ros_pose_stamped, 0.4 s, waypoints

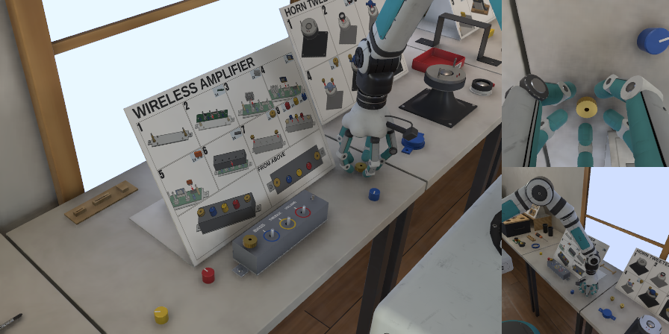R 499 -330 821, 0 0 -100, 82 58 0, 45, tips 0 -30 147, 29 -10 147, 18 25 147, -18 24 147, -29 -9 147. Base. Camera 14 549 1505, 55 -60 -58, -73 -68 0
pose: {position: {x: 0.4991, y: -0.3299, z: 0.8207}, orientation: {x: 0.460, y: 0.888, z: 0.000, w: 0.001}}
gripper: {position: 0.0447}
thumb: {thumb_x: 0.0000, thumb_y: -0.0304, thumb_z: 0.1470}
index: {index_x: 0.0289, index_y: -0.0097, index_z: 0.1468}
middle: {middle_x: 0.0178, middle_y: 0.0248, middle_z: 0.1467}
ring: {ring_x: -0.0176, ring_y: 0.0243, ring_z: 0.1470}
little: {little_x: -0.0287, little_y: -0.0091, little_z: 0.1466}
base: {forward: 0.0000, left: 0.0000, turn_left: 0.000}

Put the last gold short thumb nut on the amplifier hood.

pose: {position: {x: 0.4994, y: -0.3285, z: 0.8212}, orientation: {x: 0.461, y: 0.888, z: 0.000, w: 0.002}}
gripper: {position: 0.0448}
thumb: {thumb_x: 0.0000, thumb_y: -0.0305, thumb_z: 0.1470}
index: {index_x: 0.0290, index_y: -0.0099, index_z: 0.1467}
middle: {middle_x: 0.0174, middle_y: 0.0244, middle_z: 0.1467}
ring: {ring_x: -0.0178, ring_y: 0.0244, ring_z: 0.1469}
little: {little_x: -0.0281, little_y: -0.0091, little_z: 0.1465}
base: {forward: 0.0002, left: 0.0000, turn_left: 0.000}
